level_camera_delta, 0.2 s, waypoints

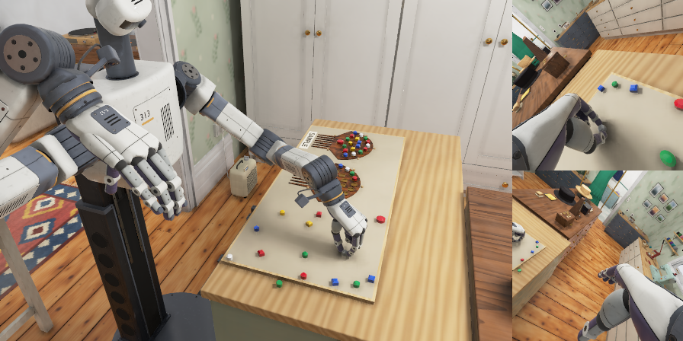R -174 317 469, 0 100 0, 93 0 -38, 96, tips 15 -12 123, 21 106 124, 4 106 125, -13 107 122, -28 104 102. L 208 731 787, 0 100 0, -74 0 67, 3, tips 15 -33 124, 16 -58 125, 6 -44 70, -10 -40 62, -21 -40 56. Base. Camera 759, -2 52 86, 100 4 0

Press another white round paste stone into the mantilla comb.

R500500500 L501484505500500500497t501487496i502512496m500500497r500500497l500499499 B500500500
